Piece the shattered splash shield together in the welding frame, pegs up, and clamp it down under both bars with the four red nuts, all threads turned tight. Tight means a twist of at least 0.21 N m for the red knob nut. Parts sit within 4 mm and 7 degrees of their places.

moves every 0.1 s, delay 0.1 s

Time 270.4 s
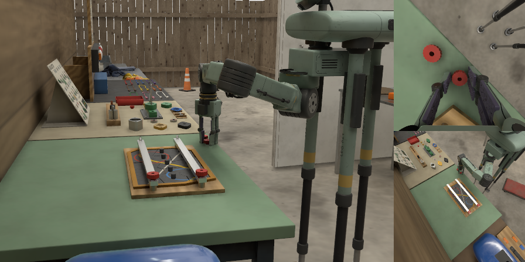C513 R510604661500600500583500445034e528537572

hold
hold
hold
R500502500500500500490
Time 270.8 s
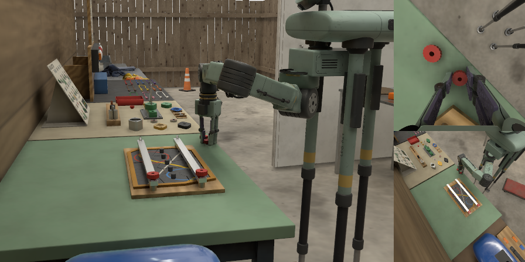C513 R510604661500600500583500445029e528537572

R500497500
R499487500
R498475498500498500500
R496464496500496500500e510482499
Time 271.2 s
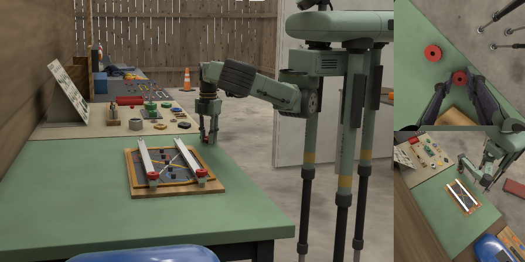C513 R510601661500600500583500445029e528537572

R490463489500490500500
R480470478500481500500
R471481468500472499500
R464492462500467500500
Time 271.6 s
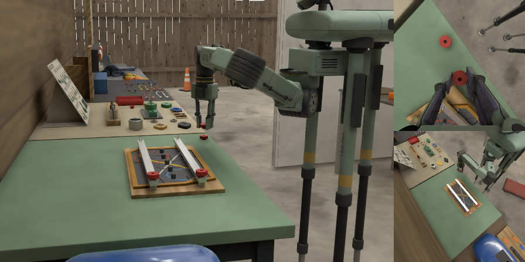C513 R505587656500600500591501459029e535530570

R463499461499465500500
R464500462499466500500
R471501469499473501500e511493497
R481502479499482501500
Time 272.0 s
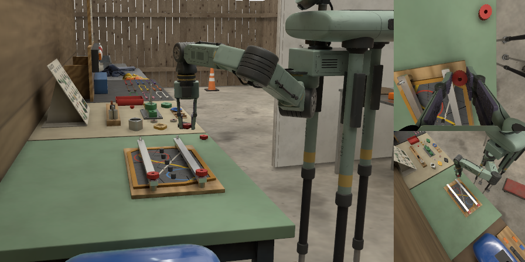C513 R489585639501600501600499509029e542528566

R490504489499490501500
R496507496
R499507499
hold
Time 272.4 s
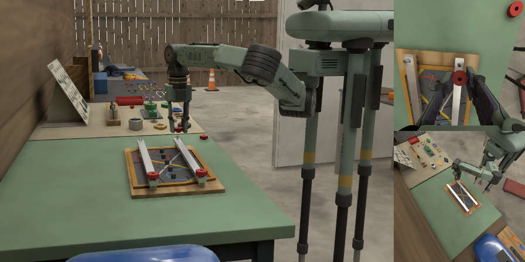C513 R484586633500600500596500527029e544527565

R501501501
hold
R500500500
hold
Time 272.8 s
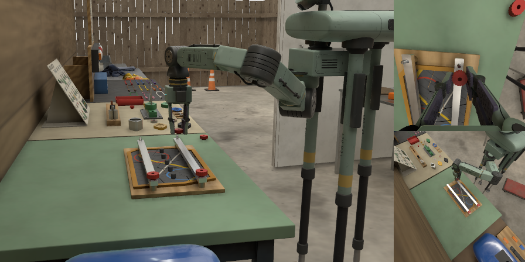C513 R484587633500600500596500527029e543528565

hold
R499501503
R498502506
R497503508
R497504509
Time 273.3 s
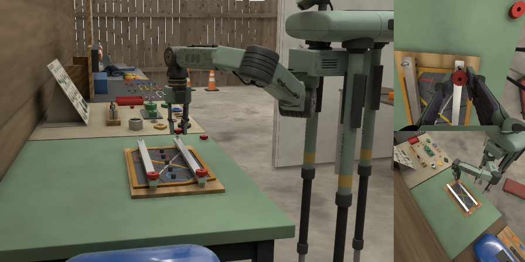C513 R484588635500600500596500527029e542528566

R497503507
R498502504
R500503502
R500504501
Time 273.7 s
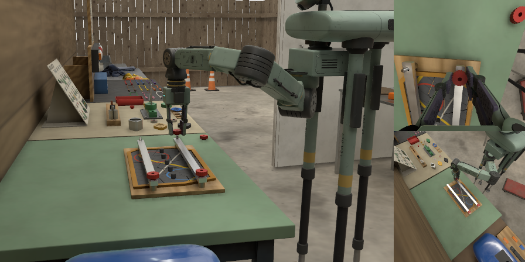C513 R483589637500600500596500527029e540528567

R500504500
R500503500
R500502500
R500501500
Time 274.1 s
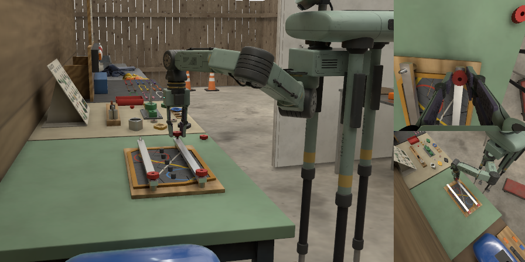C513 R483591637500600500596500527029e539529567

hold
hold
R500502500500511500500
R500504500500525500500e497510497
R500504501500539500500e495514497
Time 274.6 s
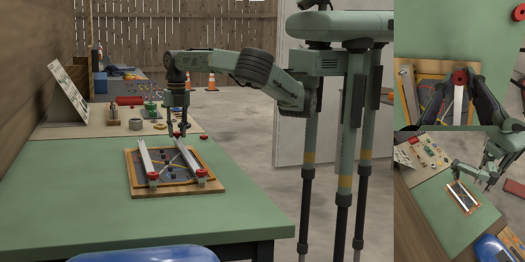C513 R483591637500600500598500520029e539530567

R499502501500549500500e494518496
R499503501500555500500
R499503501500555500500e493520497
R499503501500556500500
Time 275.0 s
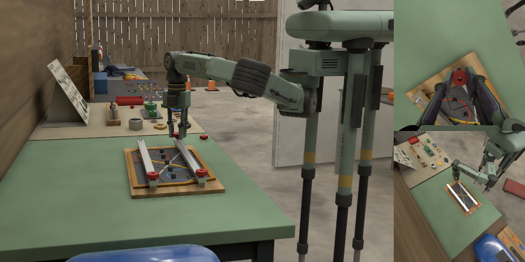C513 R483592637500600500588500453029e537537565

R499503501500555500500e494518499
R499503501500557500500
R499503501500557500500e494517500
R499503501500556500500e498503501
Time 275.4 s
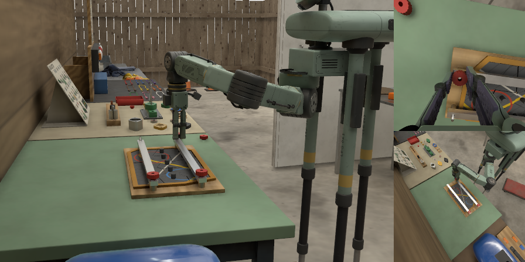C513 R483592637500600500524500403029e534545564

R499503501500555500500e500498501
R499503501500556500500
R499503501500556500500e499500501
R499503501500556500500e500496501
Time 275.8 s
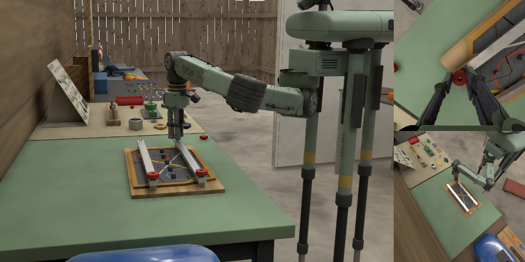C513 R483592637500600500443500418029e534548564

R499503501500555500500e498503501
R499503501500555500500e500498501
R499503501500556500500e500499500
R499503501500556500500e498505500
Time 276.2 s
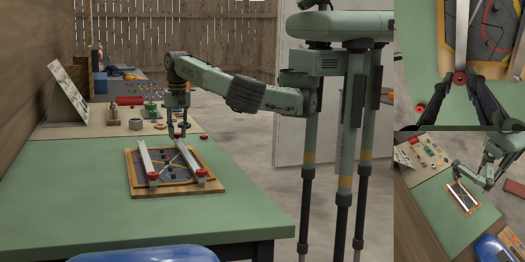C513 R483592637500600500401500487029e534547564

R499503501500556500500e501497500
R499503501500556500500e500500500
R499503501500555500500e498506500
R499503501500555500500e500500500
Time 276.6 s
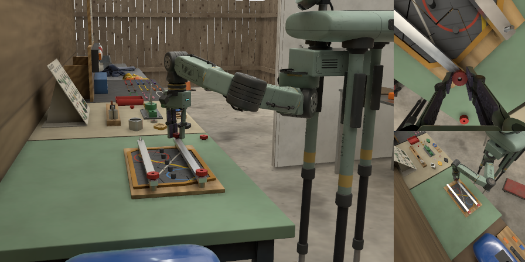C513 R483592637500600500425500566029e534547564

R499503501500555500500e500500500
R499503501500557500500e499501501
R499503501500556500500e501497500
R499503501500557500500
